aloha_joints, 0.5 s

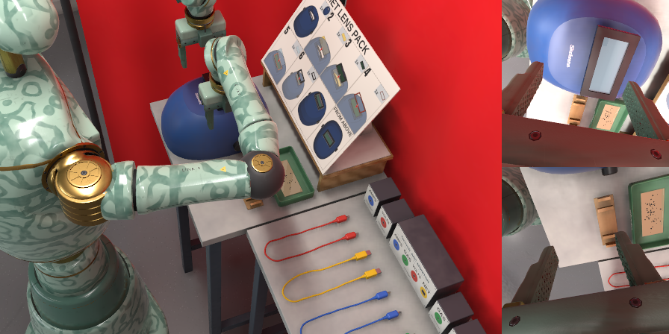R joints 92 32 -83 107 -130 118 139, 429 -115 1111, 0 0 -100, 97 -26 0, 61. L joints 105 20 -98 88 133 -105 -5, 485 66 1134, 1 0 -100, 97 -25 1, 85. Torso joints 415. Base. Camera -110 -893 2249, 36 45 -81, 81 -58 4
[1.838, 0.345, -1.702, 1.530, 2.324, -1.824, -0.082, 0.77, 1.598, 0.561, -1.447, 1.861, -2.272, 2.066, 2.429, 0.56, 0.415, 0.000, 0.000, 0.000]

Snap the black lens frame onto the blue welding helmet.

[1.883, 0.391, -1.702, 1.598, 2.378, -1.849, -0.051, 0.77, 1.599, 0.561, -1.447, 1.862, -2.273, 2.067, 2.430, 0.56, 0.415, 0.000, 0.000, 0.000]
